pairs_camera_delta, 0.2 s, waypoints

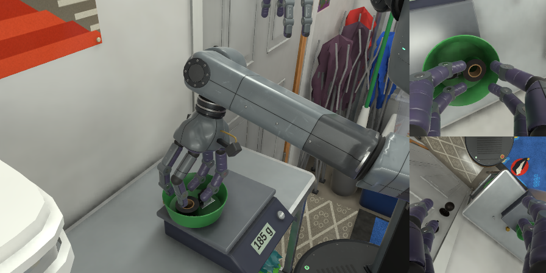R 199 -294 903, 0 84 55, 17 54 -82, 151, tips 22 -87 176, 22 87 176, -22 87 176, -22 -87 176. L -35 115 752, -25 90 35, -73 6 -68, 40, tips 23 30 175, 22 -30 175, -22 -29 175, -22 30 175. Camera 636, 0 -83 -55

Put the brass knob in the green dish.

R: position x=+1 y=+0 z=-1 rotation rx=+0.0 ry=-0.1 rz=+0.1 | L: position x=-4 y=-29 z=-8 rotation rx=+0.0 ry=+0.1 rz=-0.1 grip=+6 thumb thumb_x=-1 thumb_y=+3 thumb_z=+0 index index_x=+0 index_y=-3 index_z=+0 middle middle_x=+0 middle_y=-3 middle_z=+0 ring ring_x=+0 ring_y=+3 ring_z=+0
